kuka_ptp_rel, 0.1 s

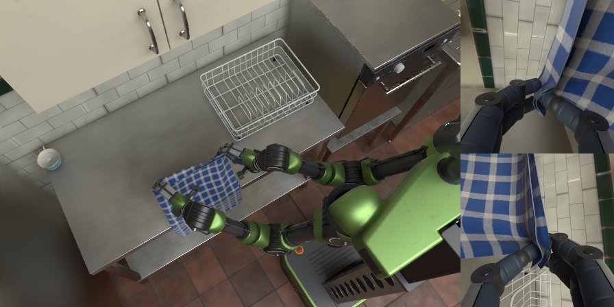R joints -59 36 92 -12 -97 28, 523 351 1115, 83 48 -30, 31 6 95, 0, tips 0 -4 145, 12 7 147, -12 2 146. L joints 53 17 120 21 -103 -22, 523 615 1115, 93 32 -19, -18 -7 -98, 0, tips 0 9 145, 12 -4 147, -12 -4 146. Torso joints 608. Camera 12 596 2360, 36 -19 -91, -51 -86 -3

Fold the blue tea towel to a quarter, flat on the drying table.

R: PTP_REL {A1 1.04, A2 1.52, A3 -2.60, A4 0.61, A5 0.77, A6 0.39}
L: PTP_REL {A1 -1.65, A2 1.69, A3 -2.03, A4 -1.54, A5 -0.20, A6 0.87}
